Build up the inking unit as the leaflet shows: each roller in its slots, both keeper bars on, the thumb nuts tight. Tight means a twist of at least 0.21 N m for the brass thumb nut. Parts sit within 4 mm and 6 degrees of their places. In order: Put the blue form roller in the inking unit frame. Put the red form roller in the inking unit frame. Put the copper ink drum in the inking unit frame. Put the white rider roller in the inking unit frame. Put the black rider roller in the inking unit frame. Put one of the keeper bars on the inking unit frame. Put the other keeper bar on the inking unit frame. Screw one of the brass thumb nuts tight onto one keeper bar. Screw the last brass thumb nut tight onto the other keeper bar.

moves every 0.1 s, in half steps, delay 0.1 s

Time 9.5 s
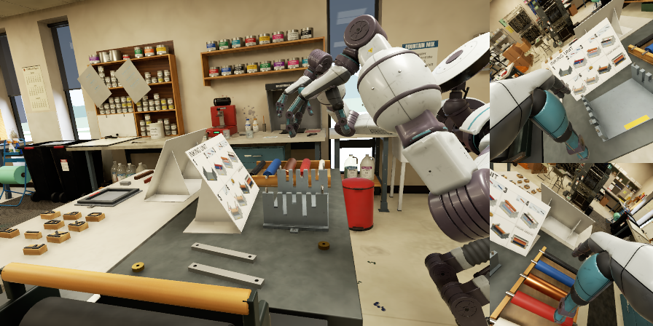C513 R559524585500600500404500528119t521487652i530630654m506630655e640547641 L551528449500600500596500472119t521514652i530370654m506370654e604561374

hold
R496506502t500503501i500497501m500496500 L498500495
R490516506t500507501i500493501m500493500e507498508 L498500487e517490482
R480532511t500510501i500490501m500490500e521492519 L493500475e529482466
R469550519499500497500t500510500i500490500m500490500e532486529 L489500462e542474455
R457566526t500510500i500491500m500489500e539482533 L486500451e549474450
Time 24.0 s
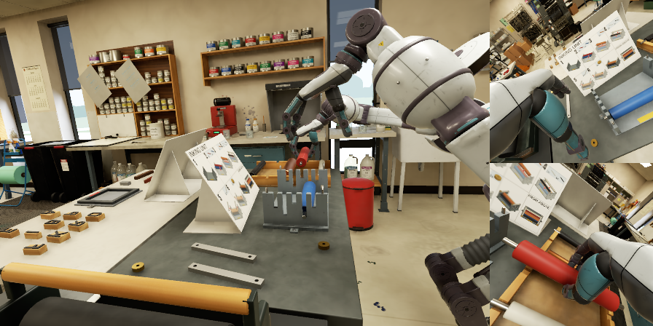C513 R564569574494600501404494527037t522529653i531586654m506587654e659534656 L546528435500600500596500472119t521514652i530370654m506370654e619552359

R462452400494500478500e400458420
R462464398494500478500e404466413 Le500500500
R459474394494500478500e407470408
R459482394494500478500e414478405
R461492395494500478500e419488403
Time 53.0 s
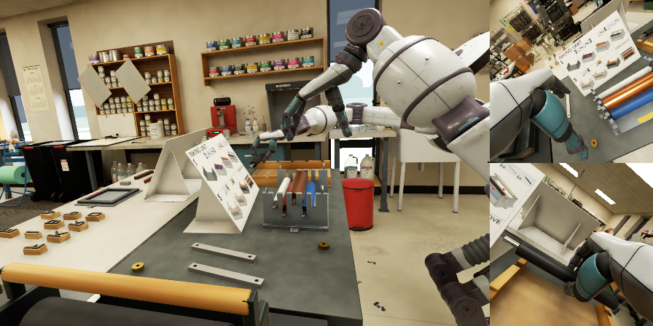C513 R516575598459591511413458525025t521534653i529580654m505580655e656536654 L547528435500600500596500472119t521514652i530370654m506370654e620551359

R534450400502500505500e471472474
R537456399502500505500e471474474
R539464398e467474470
R539466395502500504500t503530490e462476465
R539474391502500505500e454476455
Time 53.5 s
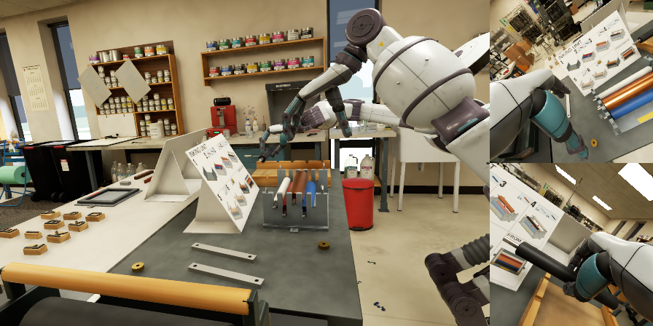C513 R527563569454588513415453524025t521534653i529580654m505580655e647529646 L546528435500600500596500472119t521514652i530370654m506370654e619552359

R539484391e453482453
R540492394501500503500e449486448
R540496394502500504500e448488443
R541500392502500504500e446486437
R541500392502500505500e446486433
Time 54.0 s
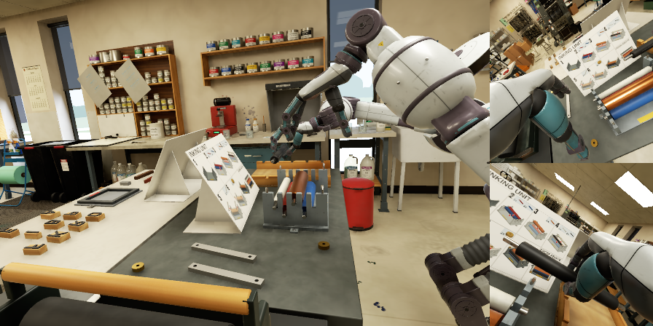C513 R536561544451586514417449524025t521534653i529580654m505580655e637526636 L546528435500600500596500472119t521514652i530370654m506370654e619552359

R541498392502500505500e446486425
R540498394502500504500e446490421
R538498393502500504500e445492414
R540498394502500504500e449492411
R540502394502500505500e452492406
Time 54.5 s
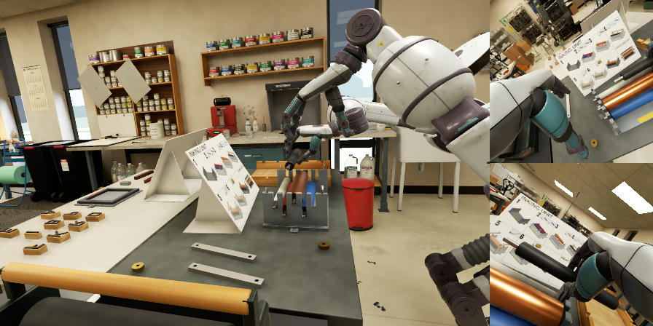C513 R547561513447583515420445523025t521534653i529580654m505580655e620523611 L546528435500600500596500472119t521514652i530370654m506370654e620551359

R541510395e456494404
R537520402501500503500e459504403
R534528411502500504500t502530490i500481494e465512409
R528528431e474512425
R519522454501500503500e483510449
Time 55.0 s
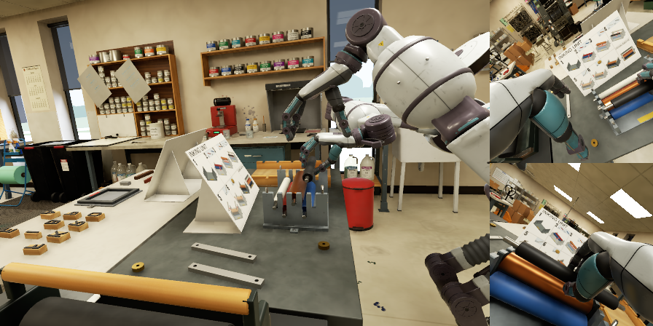C513 R556567489444581516422442522025t521534653i529580655m505580655e610524588 L546528435500600500596500472119t521514652i530370654m506370654e619552359

R508510477e491508474
Rt502529491e497504489
Rm501490496
R502496501i500482494
R503498499t502529490
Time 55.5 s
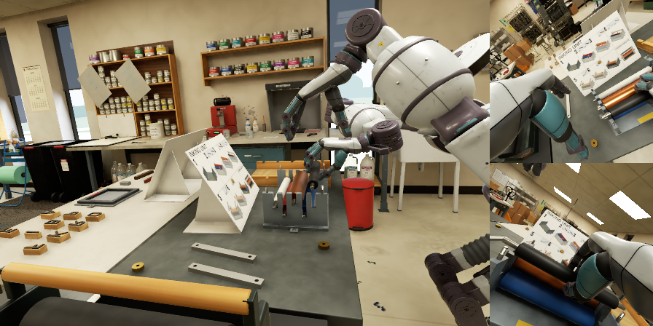C513 R557569486443581516422441523025t521534653i530579655m506580655e609525585 L546528435500600500596500472119t521514652i530370654m506370654e619552359

hold
hold
R500500500
hold
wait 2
R504506498
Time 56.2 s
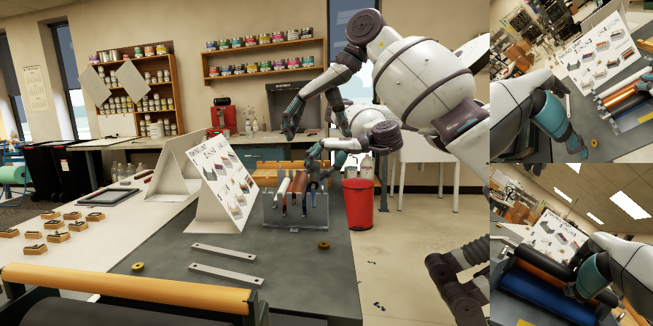C513 R557569486443581516422441523025t521534653i530579655m506580655e609526585 L546528435500600500596500472119t521514652i530370654m506370654e619552359

R505514496500502500500
R502522497
R501528498e496514491
R500536500t502530490e497516498
R501540498e496520495
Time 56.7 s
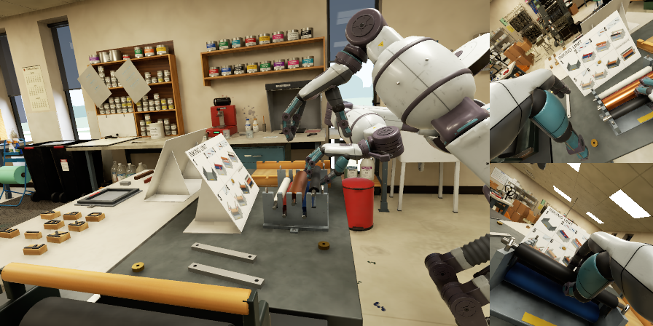C513 R557575485444581517423441523025t521534653i530579655m506580655e608528583 L546528435500600500596500472119t521514652i530370654m506370654e619552359

R503538499e496522495
R503534499e497518498
R503524499e498514496
R503518499t502523493i500486495m500492497e498506495
R503510499t500508498i500495499m500497499e499502497
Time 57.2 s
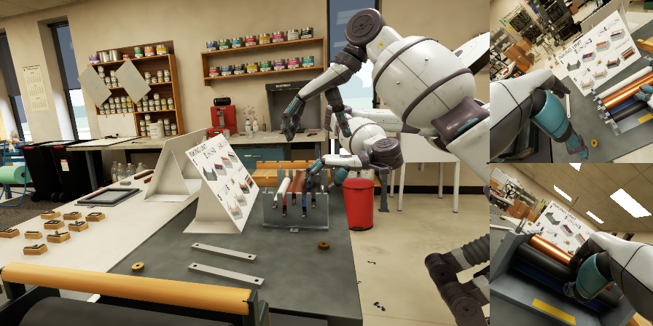C513 R557584485443581517423441523025t521534653i530579655m506580655e607533582 L546528435500600500596500472119t521514652i530370654m506370654e619552359

R505502498t500499500i500501500m500501500
hold
Rt500499500
Rt500499500i500499500m500500499
Rt500497500i500501499m500502499
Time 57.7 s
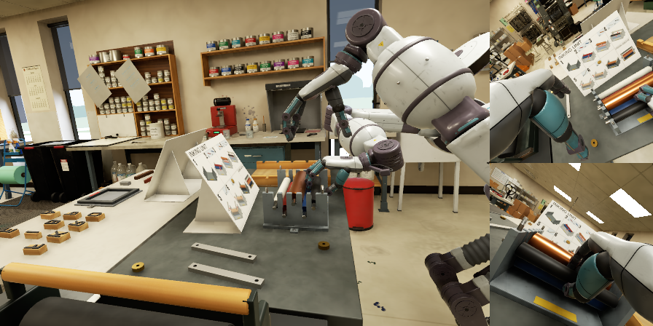C513 R558584485443581517423441523030t521533653i530583655m506583655e607534582 L546528435500600500596500472119t521514652i530370654m506370654e620552359

Rt500496500i500503499m500503499
Rt500497500
R500500500 Li499500500m500508500
Li496500500m500532494
Li493500499m501561471
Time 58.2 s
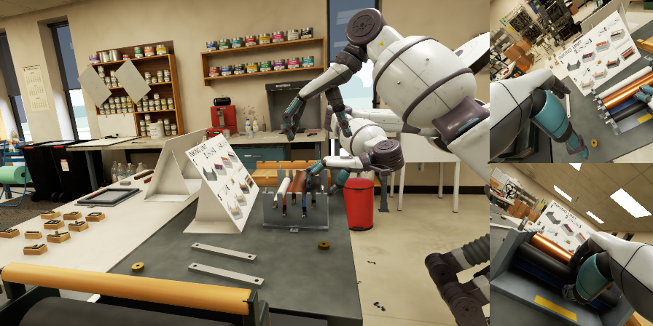C513 R558584485443581517423441523036t520529653i530586654m506586654e607534582 L547528435500600500596500472119t521514652i529370654m506376654e620552359

Rt501501500 Li493500499m502562446
Lm502536453
hold
Lm501503491
Lm501501494
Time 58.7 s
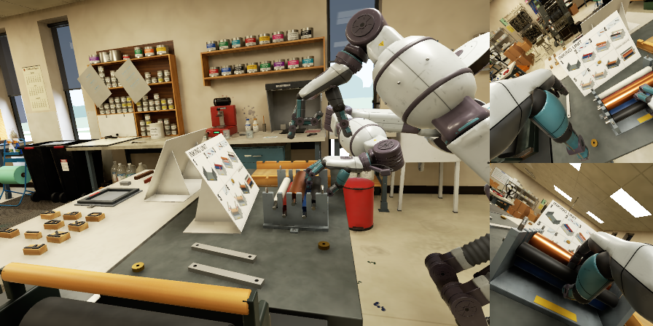C513 R558584485443581517423441523035t521530653i530586654m506586654e607534582 L546528435500600500596500472085t521514652i521371653m508445597e620552359

hold
hold
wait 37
R505490498
R516476495
R531456494
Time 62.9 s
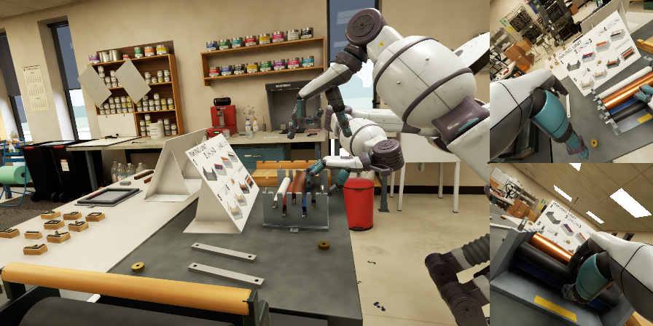C513 R559583485443581517423441523035t521530653i530586654m506586654e607533582 L546528435500600500596500472085t521514652i521371653m509445593e620552359

R541442500500498500500e506468506
R540440534500494496500e518462549
R533448572500488491500e534466598
R527458598500484488500e550472630
R523458610500482488500e564478647
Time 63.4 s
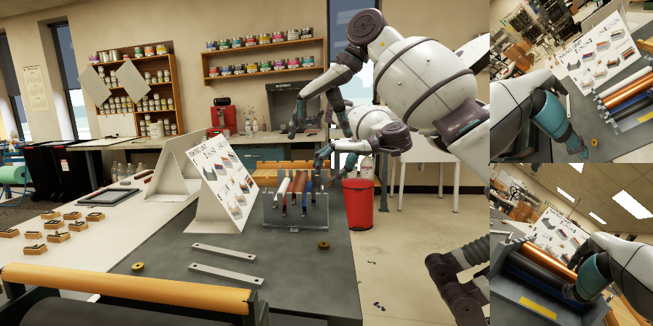C513 R567571490445582514420443519035t521530653i530586654m506586654e611527592 L547528434500600500596500472085t521514652i521371653m509445593e619552359

R523462610500482488500e579484648
R524464608501482487500e591486644
R522462607499484486500e600494640
R519462608499484486500e610498634
R519460608500482488500e621498624
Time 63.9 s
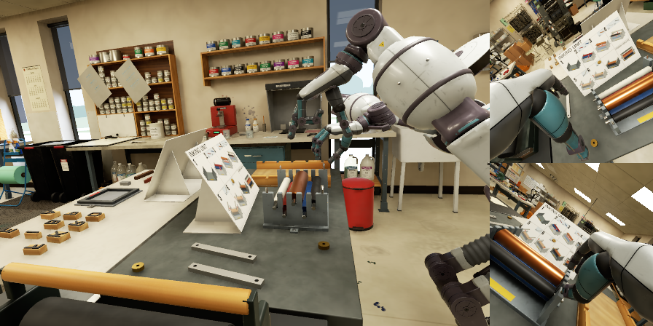C513 R574561518453588506412452506035t521530653i530586654m506586654e632522629 L546528435500600500596500472085t521514652i521371653m509445593e619552359

R523462610500482488500e629508617
R523462610498482487500e636510605
R521460609498482487500e638510592
R521462609500482488500e634514576
R521462609500482488500e629518564
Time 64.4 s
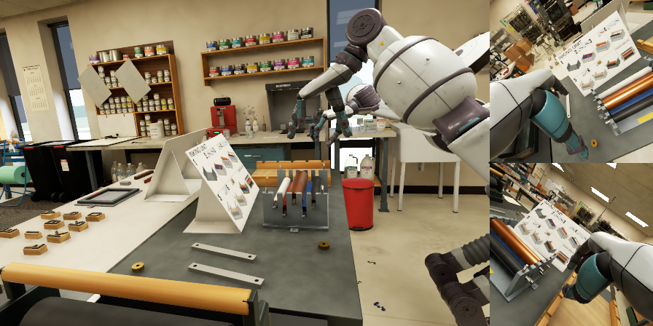C513 R581550549462593499408462490035t521530653i530586654m506586654e673524661 L546528435500600500596500472085t521514652i521371653m509445593e620552359

R521462609499482486500e622518553
R520460606499484486500e606516540
R520464599500484488500e593516530
R517470588499486490500
R512480564499490493500
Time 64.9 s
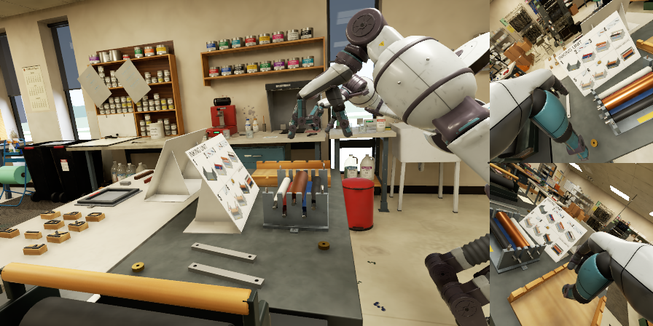C513 R586541573472596494407471476035t521530653i530586654m506586654e696528670 L547528435500600500596500472085t521514652i521371653m509445593e620552359

R506488538500494496500
R502494517
hold
hold
hold
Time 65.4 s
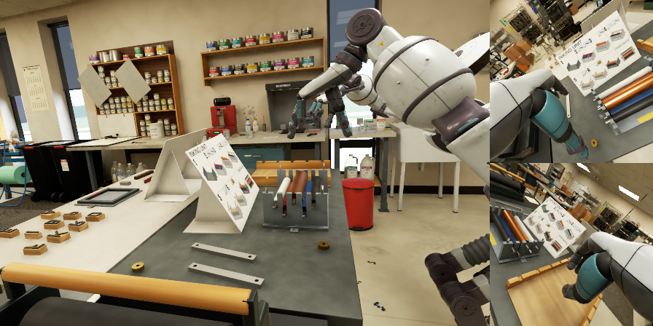C513 R588538583476597492408474472035t521530653i530586654m506586654e703530672 L546528435500600500596500472085t521514652i521371653m509445593e619552359

hold
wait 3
B504500500
B516500500
B532500500
R489508503499500497500 B546500500
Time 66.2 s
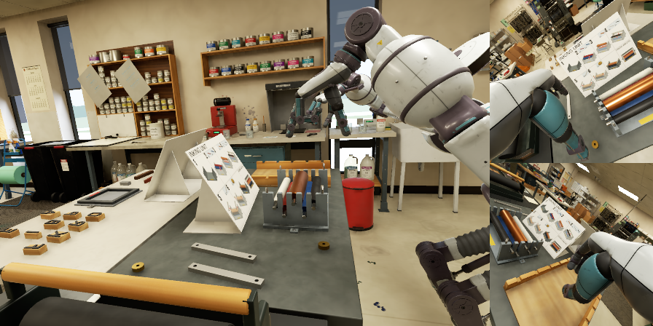C513 R584537584475597493408474472035t521530653i530586654m506586654e697530674 L542527436499600500596501472085t521514652i521371653m509445593e614552361

B553500500
B552500500
B543500500
B529500500
R511492497
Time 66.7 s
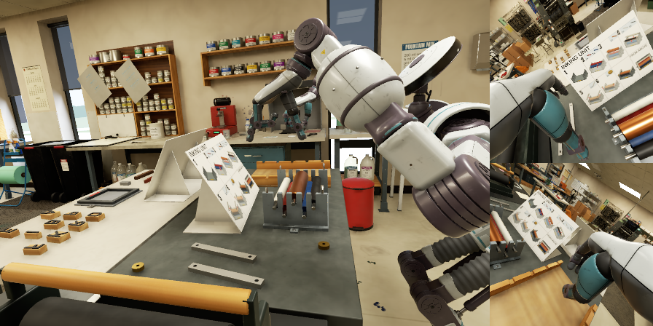C513 R559539592477597492407476472035t521530653i530586654m506586654e674530680 L516529444501600500596499472085t521514652i521371653m509445593e590552368

hold
hold
hold
hold
hold
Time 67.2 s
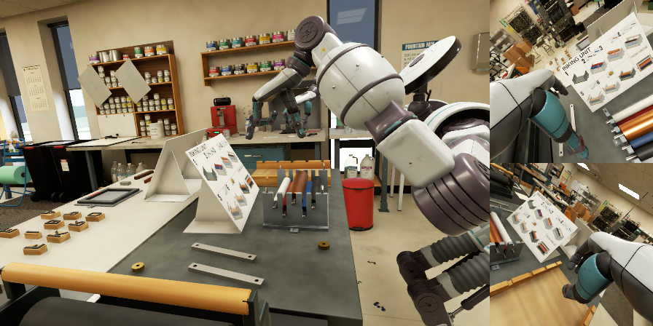C513 R560538591476597493407475472035t521530653i530586654m506586654e674530680 L518528443500600500596500472085t521514652i521371653m509445593e591552368

hold
hold
hold
hold
hold
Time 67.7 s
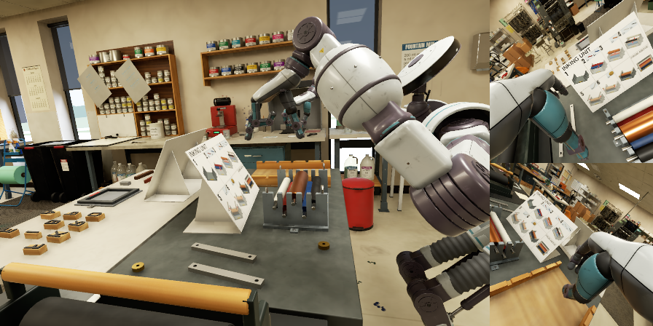C513 R560538591476597492407475472035t521530653i530586654m506586654e674530680 L518528443500600500596500472085t521514652i521371653m509445593e591552368

hold
hold
hold
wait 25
Le508488493
Le517478487
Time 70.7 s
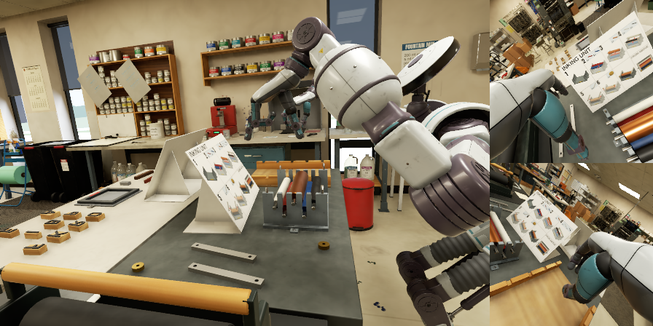C513 R560538591476597492407475472035t521530653i530586654m506586654e674530680 L518528443500600500596500472085t521514652i521371653m509445593e590552368

Le521476484
Le520474486
Le523474483
Le523476483
Le519476488
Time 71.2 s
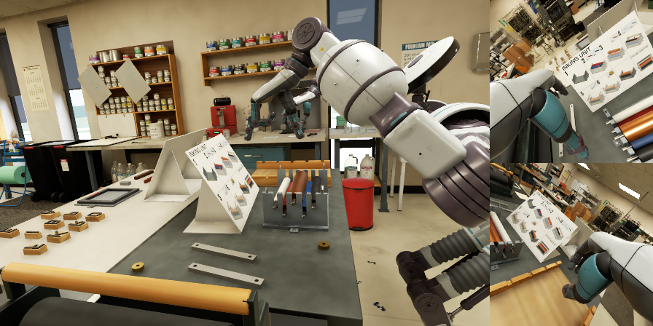C513 R560538591476597492407475472035t521530653i530586654m506586654e674530680 L518528443500600500596500472085t521514652i521371653m509445593e595546364

Le516478488
Le515482490
Re502500501 Le517482491
Le516482493
Le515482495
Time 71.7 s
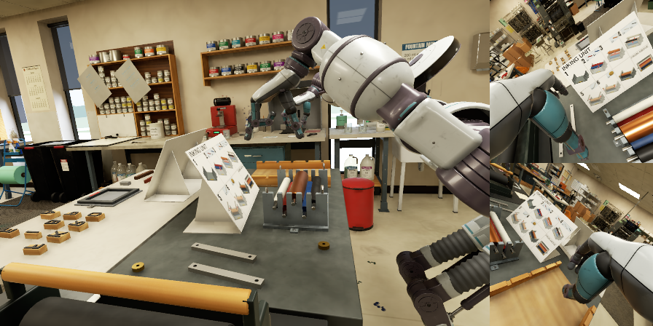C513 R560538591476597492407475472035t521530653i530586654m506586654e674529680 L518528443500600500596500472085t521514652i521371653m509445593e600539361

Le516482493
hold
Le512484495
Le516482493
hold
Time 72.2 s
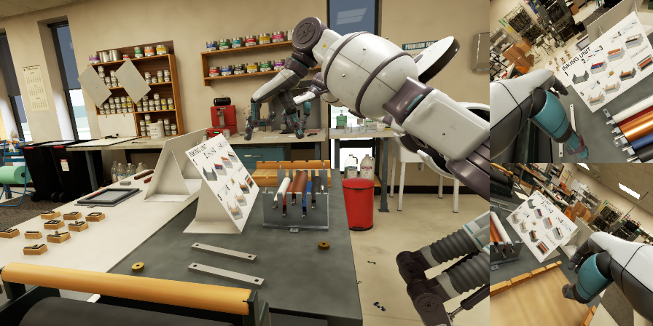C513 R560538591476597492407475472035t521530653i530586654m506586654e674530680 L518528443500600500596500472085t521514652i521371653m509445593e602536360

Le512486495
hold
Le512486495
Le512486495
Le515482495
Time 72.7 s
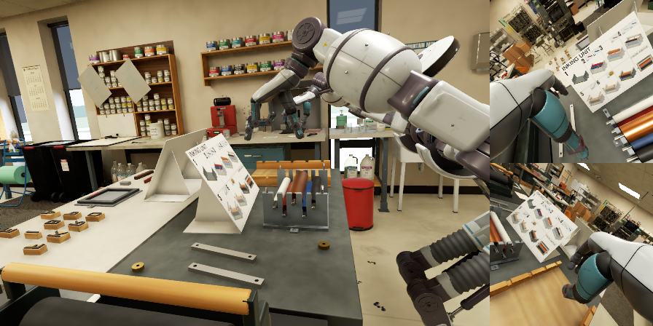C513 R560538591476597492407475472035t521530653i530586654m506586654e674530680 L518528443500600500596500472085t521514652i521371653m509445593e605532359

hold
Le512488495
hold
Le507486499
hold
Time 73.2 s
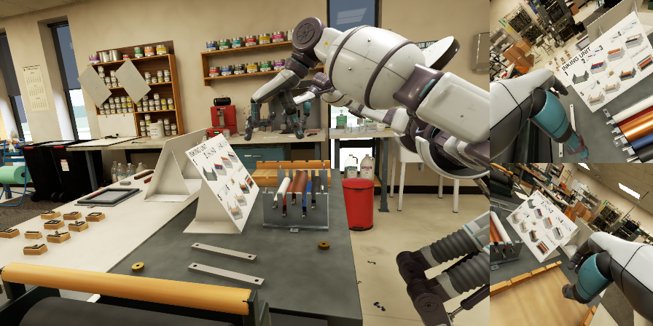C513 R560538591476597492407475472035t521530653i530586654m506586654e674530680 L518528443500600500596500472085t521514652i521371653m509445593e608528358

hold
hold
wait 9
L497504498500504500500t500499500i500508502
L493510496500510500500t500496501i500512502
L485522494499518502500t500492501i500513501
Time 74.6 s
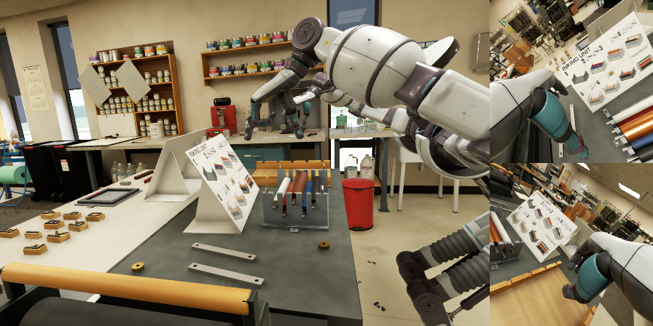C513 R560538592476597492407475472035t521530653i530586654m506586654e674530680 L517528443500600500596500471084t522513652i521373653m509445593e608527358

L478530490501526503500t500490501i500511500e500526496
L474536485501532503500t500490500i500510500e498536495
L472540484499536502500t500490500i500510499e498530496
L471542486498536503500t500490500i500510494e500526496
L471542486500536504500t499489500i501510488e499522497
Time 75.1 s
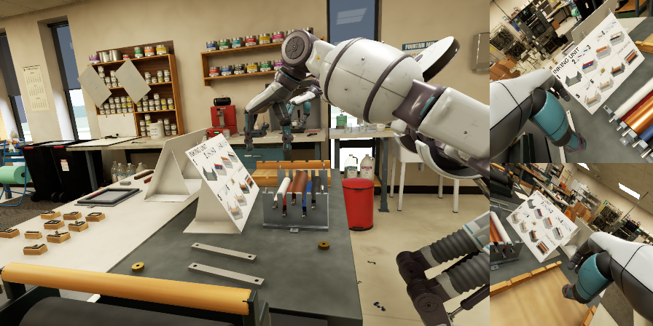C513 R560538591476597493407475472035t521530653i530586654m506586654e674530680 L511537440498600499584501446057t522497653i522395654m509445593e608535357

L471542486501536503500t500490497i503509484e496520500
L471540486499536502500t501490490i503508487
L471542486499536502500t502489483i502508493
L471542486499536502500t502491484i500504498
L471542486501536503500t501492490i500504500
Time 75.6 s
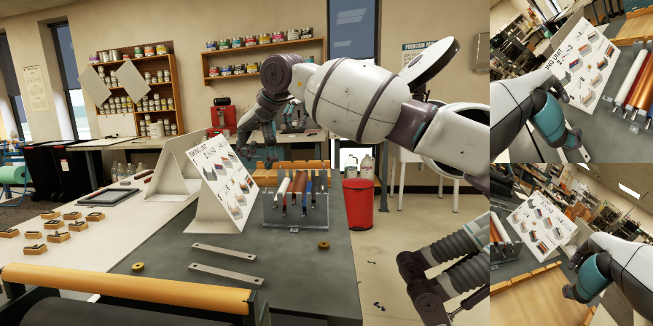C513 R560538591476597492407475472035t521530653i530586654m506586654e674530680 L504548436495600499561503421030t523479640i525411635m509445593e606538358

L470540488500536504500t500491496i500503500
L471542486498536503500t500500502m500500499
L469542485499536502500t500495499i501508497m500500497
L469542485499536502500t500503499i500501500m499500500
L471540486498536503500t500499499
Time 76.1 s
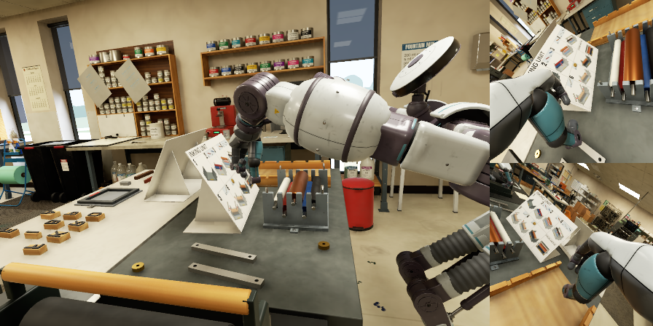C513 R560538591476597493407475472035t521530653i530586654m506586654e674530680 L497558433493600501535504406021t524472635i526416634m509445592e601539361

L470540488498536503500t501499499i500499501m500500501
L471540486499536502500t501491498i501507498m500500497e461498524
L471542486499536502500t500499500i500499500m500500501
L469540485498536503500t499500501m500500501
L471540486496536502500
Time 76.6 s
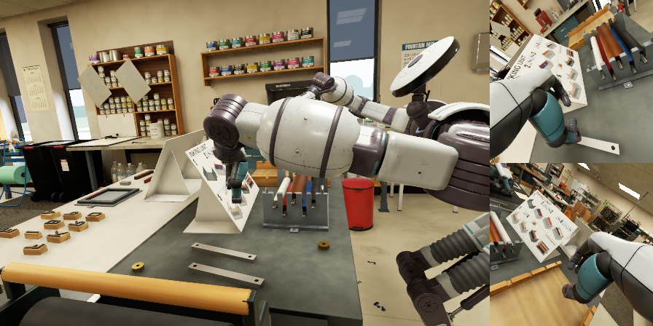C513 R560538591476597493407475472035t521530653i530586654m506586654e674530680 L489568430491600504502504400014t525467632i526420634m508446591e592540367

L470540488496536502500
L470540488496536502500
L471542486496536502500
L473538487496534502500e457498543
L476534489497530501500e460492542
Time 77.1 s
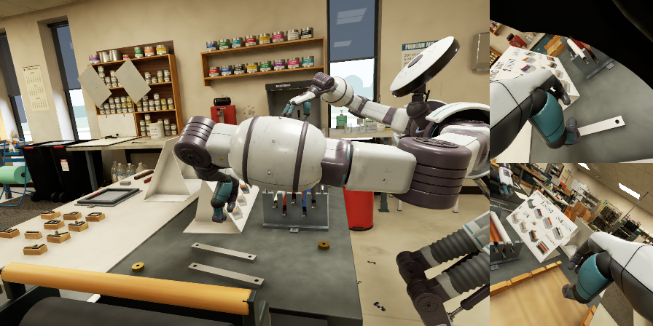C513 R560538591476597493407475472035t521530653i530586654m506586654e674530680 L481580426489599506466502406018t524469634i526415635m508446593e578542379

L481522494497522501500e471494534
L489514496499514502500e478498522
L495506497
hold
hold
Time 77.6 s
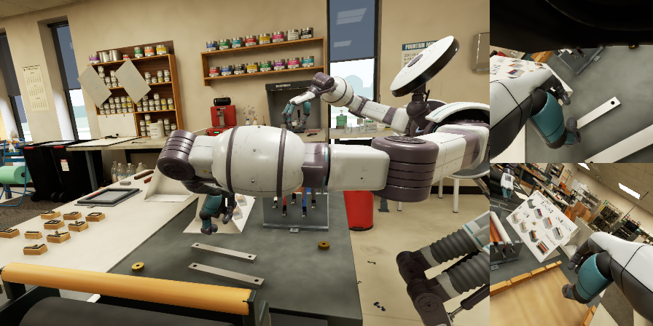C513 R560538591476597492407475472035t521530653i530586654m506586654e674530680 L477585424489599507452501412018t524469634i526415635m508446593e574542384

L500500500
L500502500498500499500
L499508502497500498500
L499516502496500495500
L498532503493500489500
L495546504490502485500
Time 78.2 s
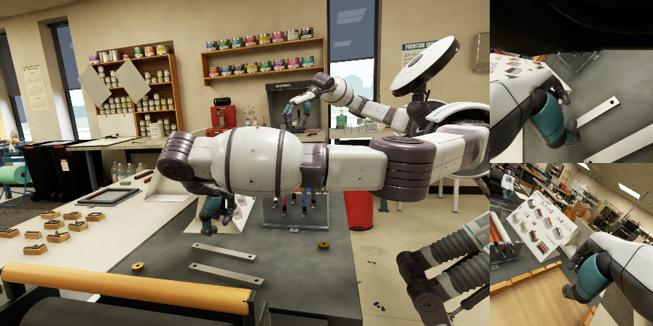C513 R560538591476597492407475472035t521530653i530586654m506586654e674530680 L477587424491599505452500412018t524469634i526415635m508446593e573542385

L494558506492502486500
L498564503495500493500
L500554500e494514503
L501538498t501498500i500501501
L501524498t500495500i500504501
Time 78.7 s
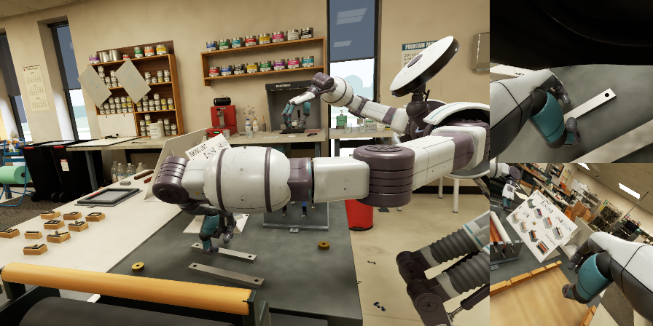C513 R559538591476597492407475472035t521530653i530586654m506586654e674529680 L477602425500600500452500412018t524469634i526415635m508446593e568547391

L502520501i500505500
L500512500t500497500i501505500
Li501505500
L500502500498500499500t500504499i500505500
L500504500i500505500
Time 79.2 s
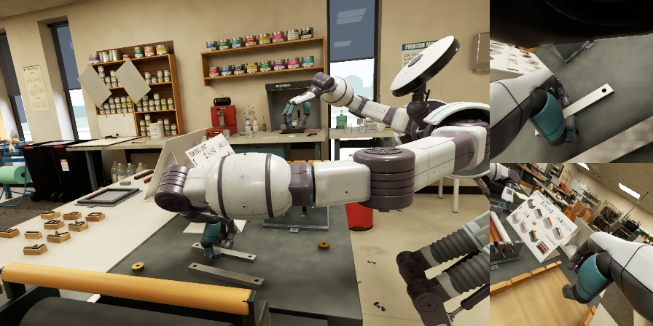C513 R560538592476597492407475472035t521530653i530586654m506586654e674529680 L477605425500600500452499412010t524464634i527422635m508446593e568548391

Lt500501500i499500500
L499502497t501495499i501503499m500500499
Lt501489497i501507497m500501496
Lt501487495i502510495
Lt501489496m500500496
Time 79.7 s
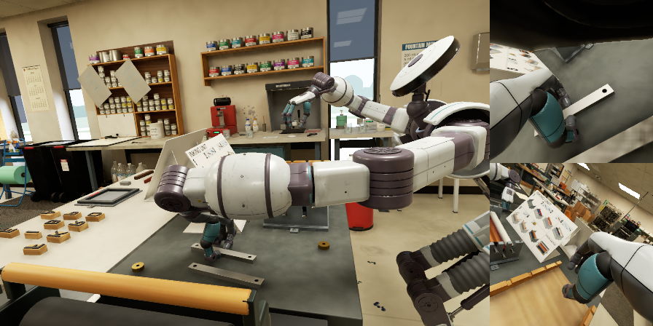C513 R560538591476597492407475472035t521530653i530586654m506586654e674530680 L477605425500600499452499412007t524463632i527425634m508446590e568548391

Lt501489496i502511495m500500496
Lm500500496
Lm500500496
L500500500m500500496
L500492500
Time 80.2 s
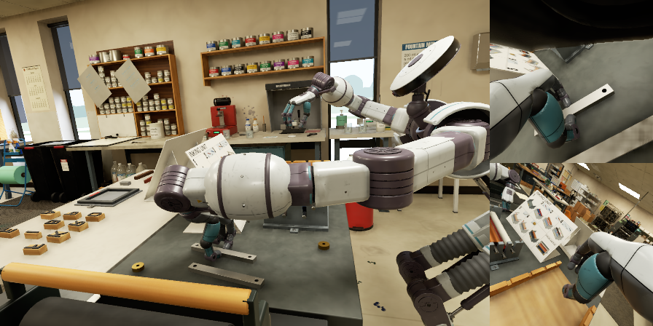C513 R560538591476597492407475472035t521530653i530586654m506586654e674529680 L477605425500600499452499412006t524462632i527425635m508446584e568548391

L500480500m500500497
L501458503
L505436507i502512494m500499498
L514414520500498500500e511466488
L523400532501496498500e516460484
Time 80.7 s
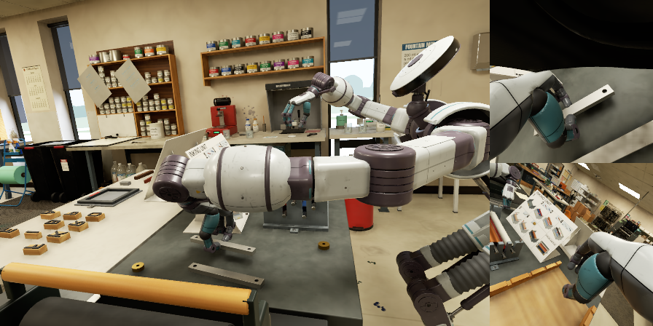C513 R559538591476597492407475472035t521530653i530586654m506586654e674530680 L477595426500600499452499412007t524462633i527425635m508445580e569543389

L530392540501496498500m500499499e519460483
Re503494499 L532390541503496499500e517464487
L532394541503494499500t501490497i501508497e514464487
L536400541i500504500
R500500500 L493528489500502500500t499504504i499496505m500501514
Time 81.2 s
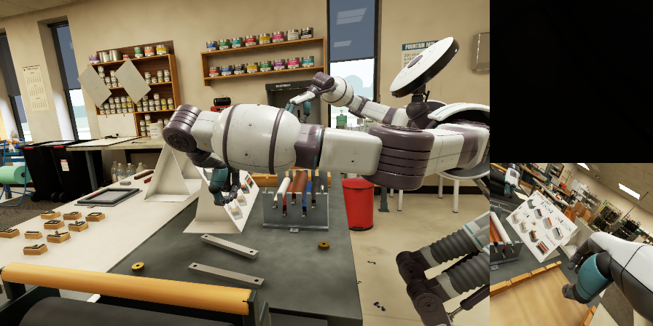C513 R560538592476597492407475472035t521530653i530586654m506586654e674529680 L485569435500600500456500410000t525453629i529436630m508444579e573535386

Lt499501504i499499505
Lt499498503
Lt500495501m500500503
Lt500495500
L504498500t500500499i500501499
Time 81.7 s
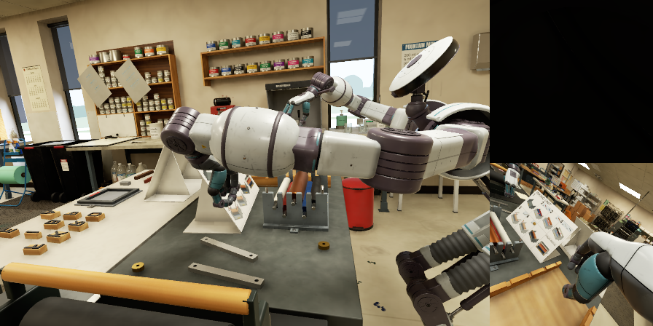C513 R559538591477597493407475472035t521530653i530586654m506586654e674529680 L483573433500600500455500411000t524452634i528434636m509446592e572537386

R500502500 L498510496499504502500t500506499i499495499
L493522492501508503500t500513500i498486499
L493532489504516505500t500516501i498482500e499506502
L495536485507522508500
L493538484507524508500t500506500
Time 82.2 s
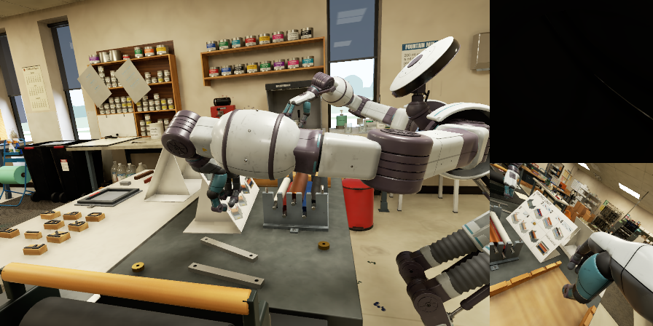C513 R559538591476597492407475472035t521530653i530586654m506586654e674530680 L483578432497600502447500415013t524465634i526419635m509446593e572539387

L493538484505522507500
L494530490503516506500
L497518494502510504500
hold
hold
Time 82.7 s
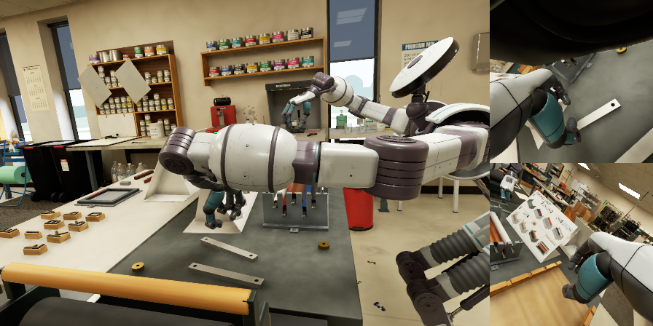C513 R560538591476597492407475472035t521530653i530586654m506586654e674530680 L481585429492599507435500424018t524469634i526415636m509446593e571542387

L500500500
hold
hold
L498512499497500498500
L496528500492498493500
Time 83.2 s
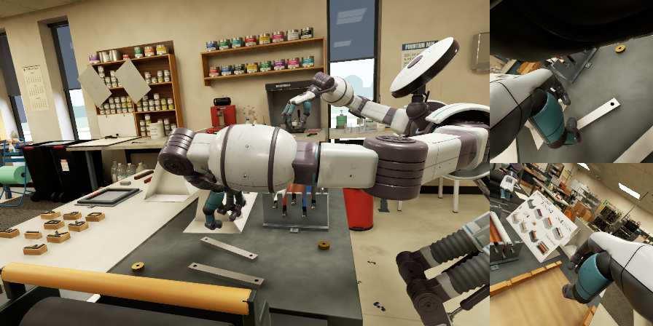C513 R560538591476597492407475472035t521530653i530586654m506586654e674530680 L481585429492599507435500424018t524469634i526415636m509446593e571542387

L495554502491498488500e482512524
L494572503491500488500e477514528
L495572502493500492500
L497556501497500498500t500498500i500502500
L501540498t500495500i500505500
